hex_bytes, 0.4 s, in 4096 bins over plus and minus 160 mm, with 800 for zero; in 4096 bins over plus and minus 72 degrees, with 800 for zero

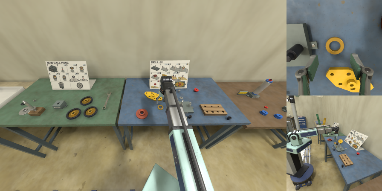R 162 636 552, 0 100 0, -100 0 -1, 66. Base. Camera 716, 0 71 70, 100 0 0

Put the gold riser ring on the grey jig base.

7F1800A408008008004F1800800800
